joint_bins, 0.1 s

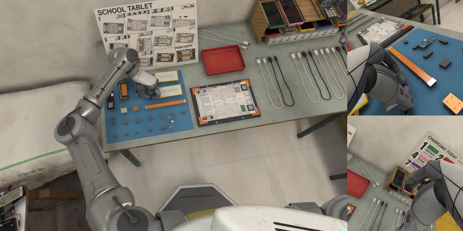R joints 82 81 -42 96 -95 92 -146, 593 -324 465, 0 0 -100, 100 0 0, 104, tips 9 -10 133, 25 112 135, 7 113 135, -11 113 131. L joints 53 44 -48 74 107 -88 -66, 617 226 13, -25 2 -97, 22 98 -4, 0, tips 18 -43 123, 18 -67 124, 7 -47 80, -11 -43 71. Torso joints 731. Base. Camera 159 132 956, 36 -1 -93, -6 -100 -1

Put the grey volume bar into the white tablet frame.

128 128 128 128 128 128 128 255 128 128 128 128 128 128 128 128 128 128 128 128 129 129 129 129 129 127 129 0 128 125 127 129 131 127 128 128 127 128 128 127 128 128 128 128
